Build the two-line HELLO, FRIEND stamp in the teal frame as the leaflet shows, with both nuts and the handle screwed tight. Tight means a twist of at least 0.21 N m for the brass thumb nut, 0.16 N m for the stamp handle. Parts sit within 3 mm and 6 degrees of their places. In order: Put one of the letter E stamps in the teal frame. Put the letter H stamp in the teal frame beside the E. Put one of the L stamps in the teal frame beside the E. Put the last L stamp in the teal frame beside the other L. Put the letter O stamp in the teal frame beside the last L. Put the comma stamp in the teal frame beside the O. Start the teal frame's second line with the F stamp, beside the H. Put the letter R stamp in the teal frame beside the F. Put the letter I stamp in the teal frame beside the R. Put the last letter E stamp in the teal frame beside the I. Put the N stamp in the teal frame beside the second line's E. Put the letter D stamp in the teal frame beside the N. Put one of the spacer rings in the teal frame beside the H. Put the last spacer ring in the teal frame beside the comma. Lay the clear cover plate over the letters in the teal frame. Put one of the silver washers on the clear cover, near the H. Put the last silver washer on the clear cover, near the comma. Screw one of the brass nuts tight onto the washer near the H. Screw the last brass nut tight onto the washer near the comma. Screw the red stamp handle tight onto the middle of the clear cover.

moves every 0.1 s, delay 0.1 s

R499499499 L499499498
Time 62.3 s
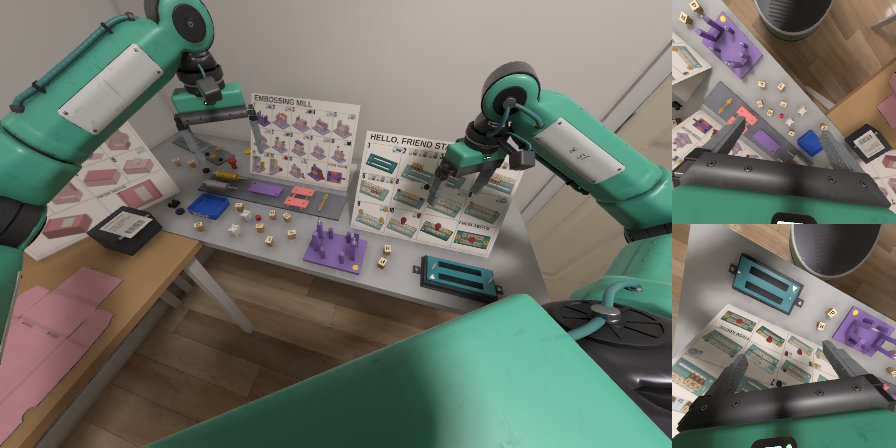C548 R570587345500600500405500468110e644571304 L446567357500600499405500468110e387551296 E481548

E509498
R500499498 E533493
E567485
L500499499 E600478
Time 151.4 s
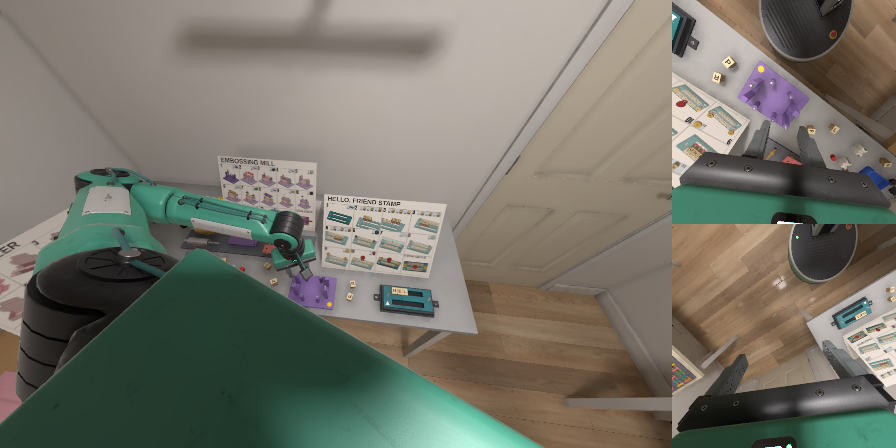C552 R634585256500600499413500549110e653569174 L472660327499600499406499465040e383584333 E529552

L473501500500482499500
L473502499500482500500
L474503499500482500500
L474505499500482500500
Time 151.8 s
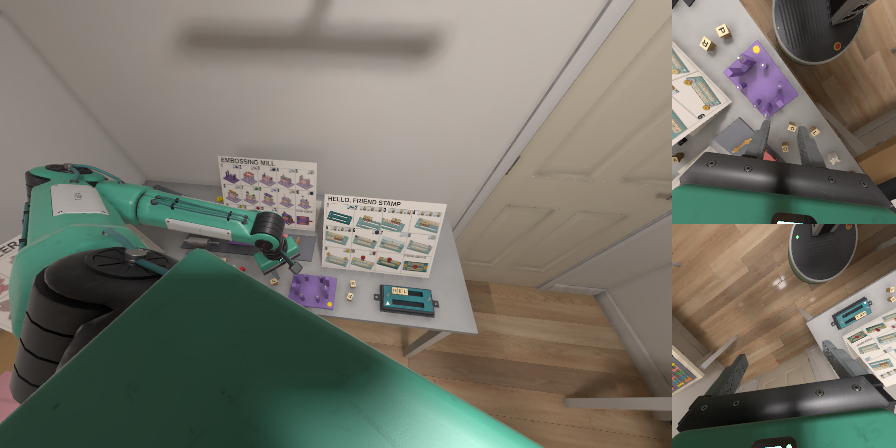C552 R634585257500600499413500549110e653569174 L461661327500600499419500441040e374576326 E529552

L474508499500482500500
L474510498500482500500
L475511498500482500500
L476511498500483500500
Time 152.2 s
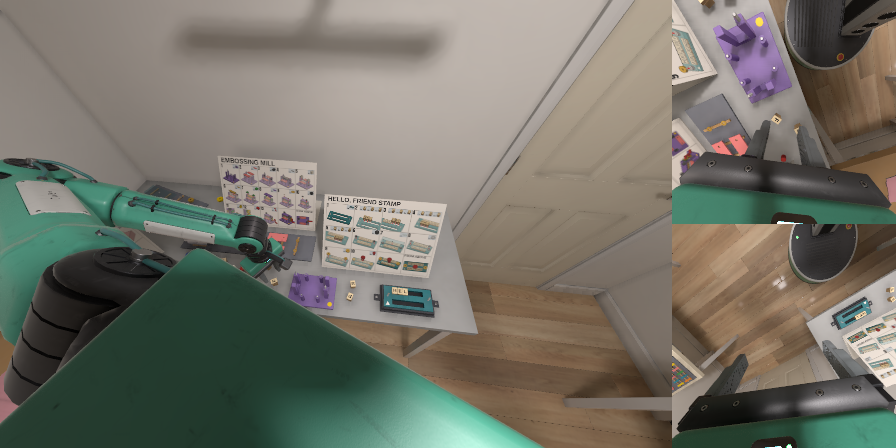C552 R634585257500600499413500549110e653569174 L450665327500600499438500422040e368569320 E529552

L477514498500483501500
L477518498500482501500
L478522498500482500500
L479524499500482500500
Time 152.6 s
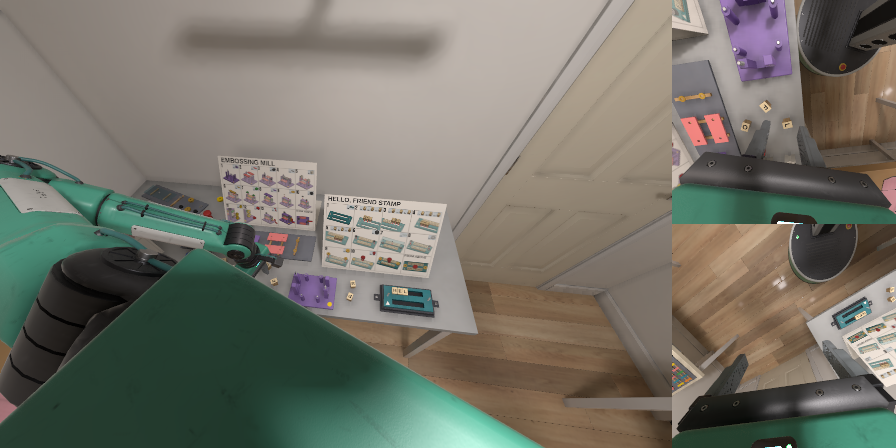C552 R634585257500600499413500549110e653569174 L440672326500600499460499408040e365564317 E529552

L480525500501482500500
L481524500501483500500
L483521500500486500500
L486517500500488500500
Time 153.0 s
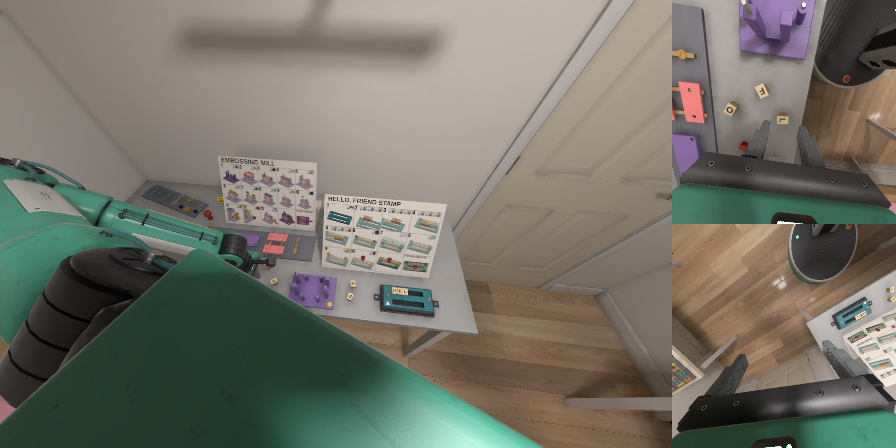C552 R634585257500600499413500549110e653569174 L431684327500600499487499401040e365565316 E529552

L490512500500491500500
L493509499500493500500
L497509499
L499510499
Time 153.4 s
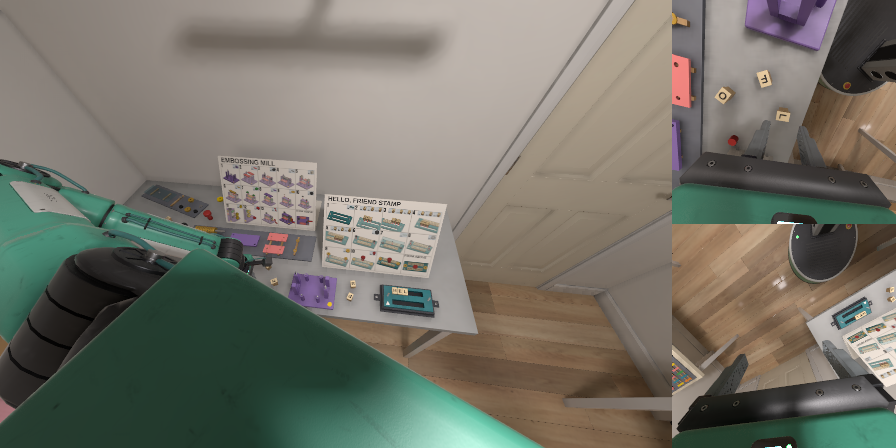C552 R634585257500600499413500549110e653569174 L428688327500600499497499400040e365566316 E529552

L500510499
L500508499e501510499
L501506499
L501504498
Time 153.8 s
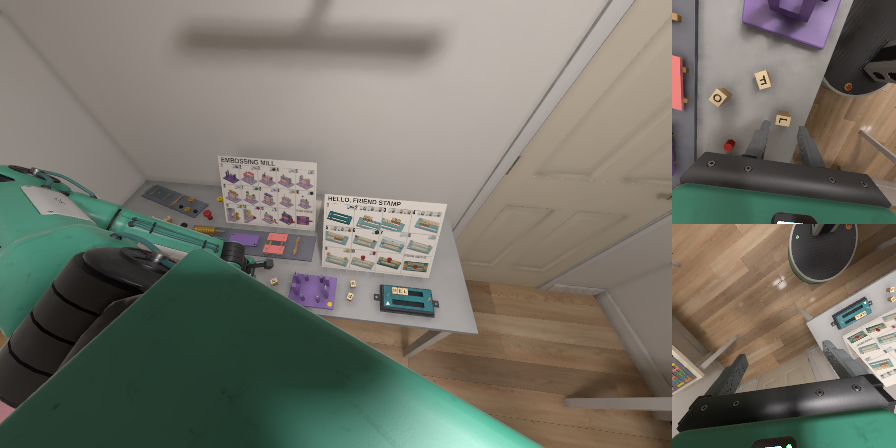C552 R634585257500600499413500549110e653569174 L428692327500600499497499400040e365569317 E529552

L501502500
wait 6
L500499499
hold
L500499500
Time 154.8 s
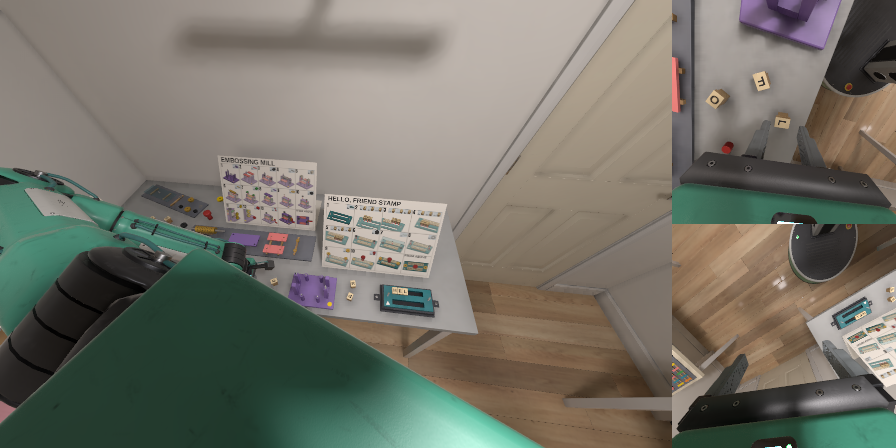C552 R634585257500600499413500549110e654570174 L429693327500600499497499400040e366571317 E529552

L500499500
hold
L500500499500500500496
L499502499
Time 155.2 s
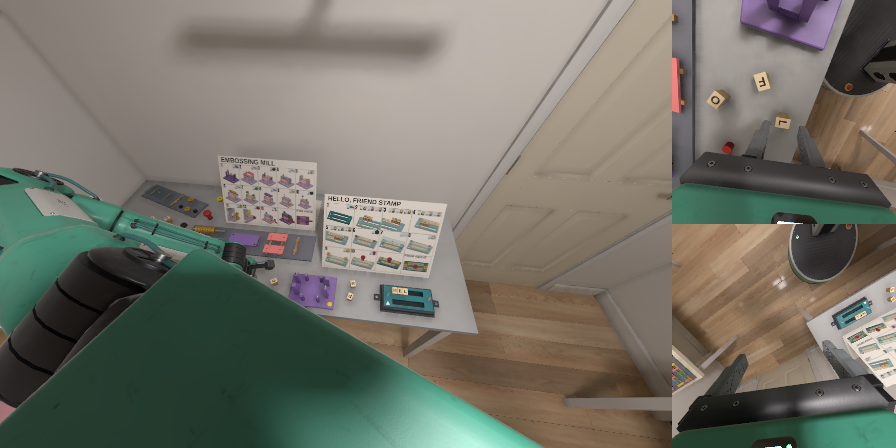C552 R634585257500600499413500549110e654570174 L429693327500600499497499400040e366571317 E529552

L499505500
L498508501
L498510501
L499510500
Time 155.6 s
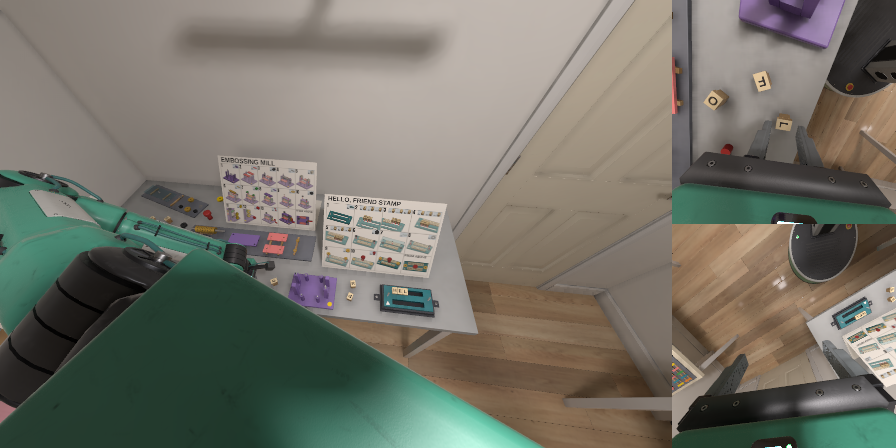C552 R634585257500600499413500549110e653570175 L428696327500600499497499400036e366572317 E529552

L500509499
L500507499
L500505500
hold
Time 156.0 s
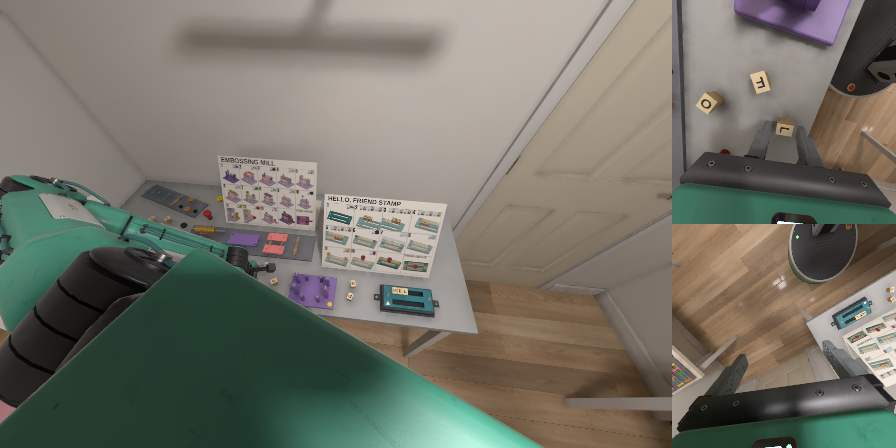C552 R634585257500600499413500549110e654570174 L428699328500600499497499400036e367576317 E529552

hold
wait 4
L499498499500500500464
hold
hold
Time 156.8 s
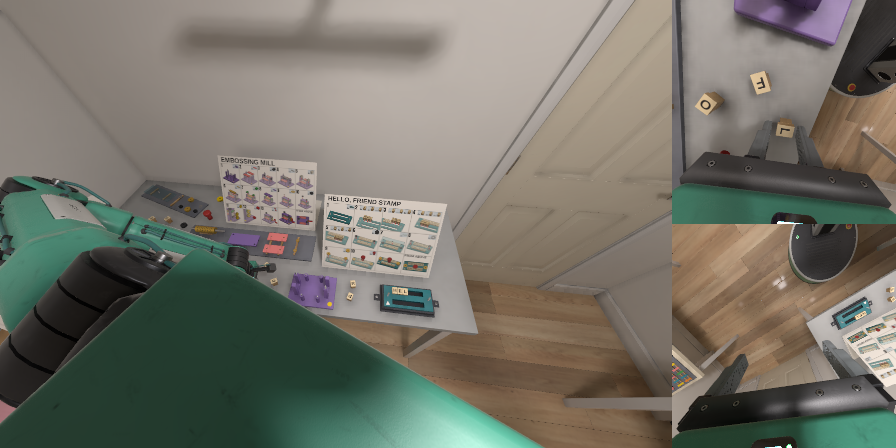C552 R634585257500600499413500549110e654570174 L428700328500600499497499400026e367576317 E529552

hold
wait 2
L500491499
L501482499
L501471499500501500500
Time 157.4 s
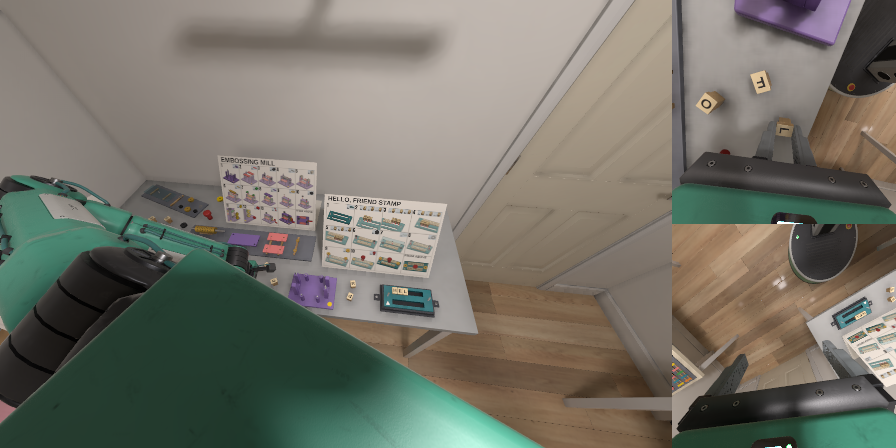C552 R634585257500600499413500549110e654570174 L428698328500600499497499400023e367575317 E529552

L503463500500504500500
L509460500500509500500
L516463499500514500500
L518469498500517500500
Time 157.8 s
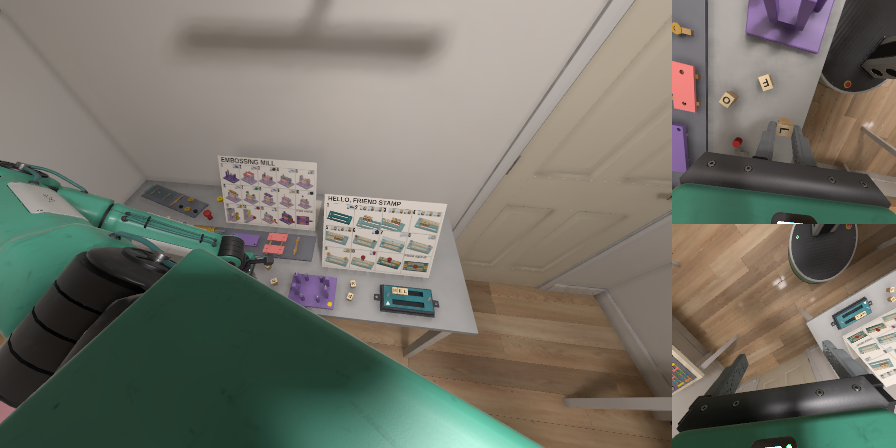C552 R634585257500600499413500549110e654569175 L430684328500600500491500400023e364565316 E529552

L519474498500518500500
L519476497500518499500
L521477498500517499500
L521479498500517500500
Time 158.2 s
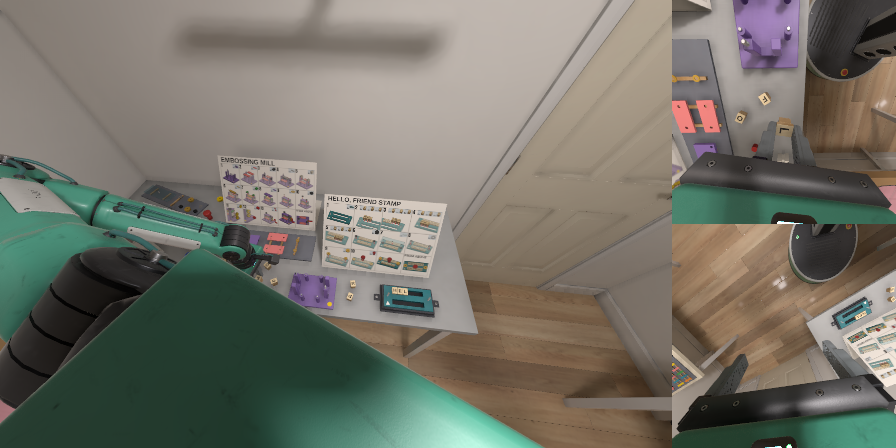C552 R634585257500600499413500549110e653570174 L439672327500600500465500406023e364563316 E529552

L521482498500518500500
L520484499500518500500
L520486499500518500500
L522488499500518500500
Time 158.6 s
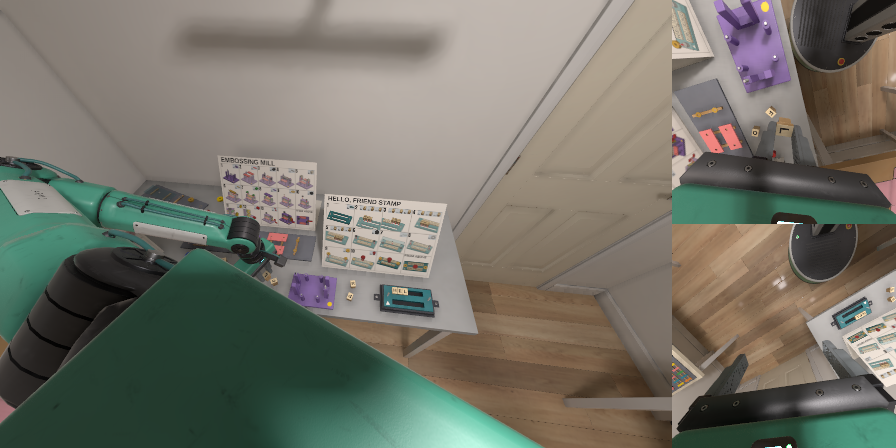C552 R634585257500600499413500549110e653570175 L447664327500600499442500418023e366566318 E529552

L523490499500517500500
L524492501500517500500
L525494502500518500500
L526496502500518500500
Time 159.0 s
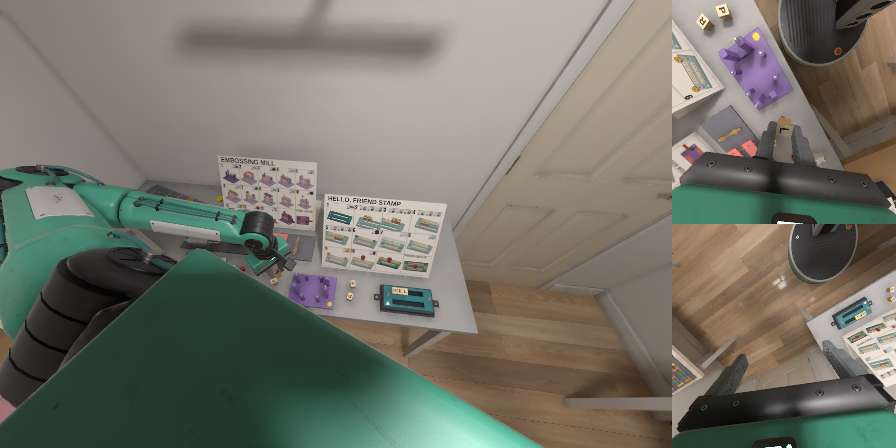C552 R634585257500600499413500549110e653570175 L457660327500600499423499436023e370574322 E529552

L526497500500517500500
L526498499500517500500
L526499498501518500500
L526500498501518499500
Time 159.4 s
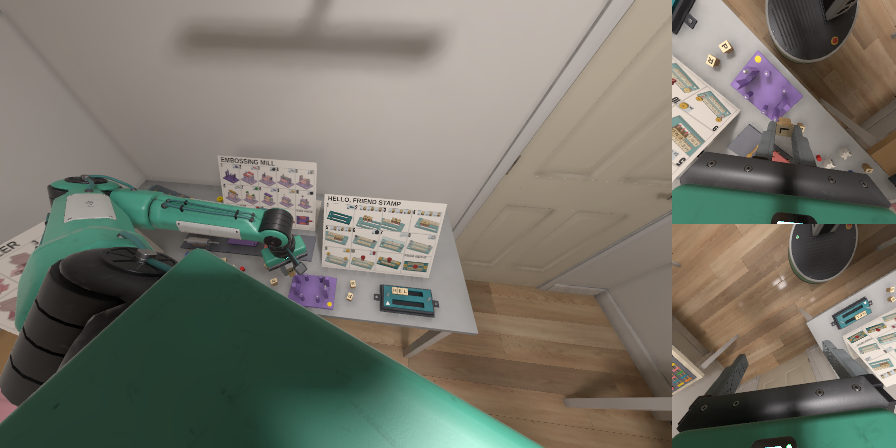C552 R634585257500600499413500549110e653569174 L469659327500600499409499458023e378585328 E529552

L527499499500518499500
L527499499500517500500
L527500498500517500500
L526500498500518500500e528513514
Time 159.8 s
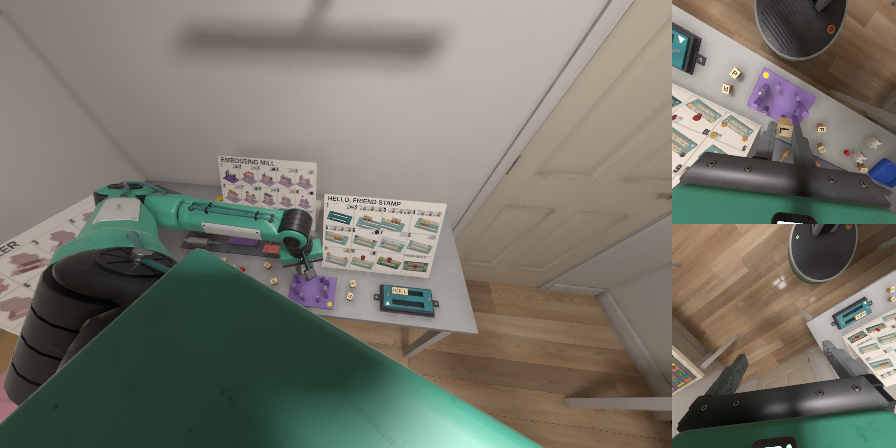C552 R634585256500600499413500549110e653569174 L480659327500600500401500483023e388594333 E529552

L526500499500518500500
L526499499500517500500
L526499498500517499500
L526499499500518499500
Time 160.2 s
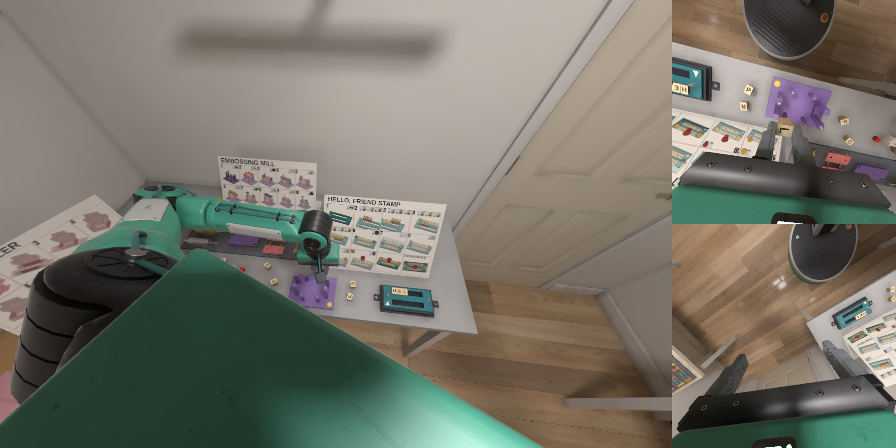C552 R634586256500600499413500549110e653569174 L492660327499600499400500509023e400600339 E529552

L526500499500518500500
L526501499500518500500
L525502500500516500500
L516501500500510500500
